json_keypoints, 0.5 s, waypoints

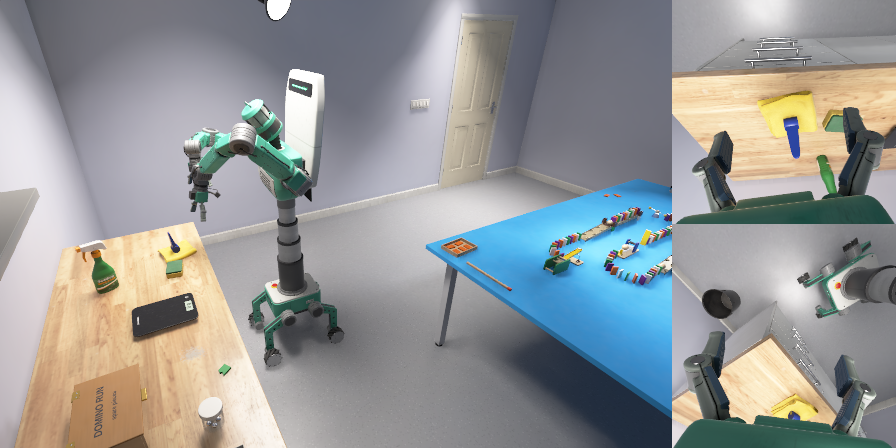R 431 -210 351, 0 0 -100, -71 71 1, 116. L 494 135 322, 26 6 -97, -22 98 0, 116. Base. Camera 588 1842 1103, -39 -80 -46, -90 44 0
{"right": {"points": [431.1, -211.0, 471.2, 478.5, -258.5, 350.7, 382.8, -162.3, 351.6]}, "left": {"points": [463.0, 128.3, 438.1, 478.7, 201.6, 322.3, 508.7, 69.1, 322.2]}, "base": [0.0, 0.0, 0.000]}

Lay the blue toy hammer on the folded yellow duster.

{"done": true}
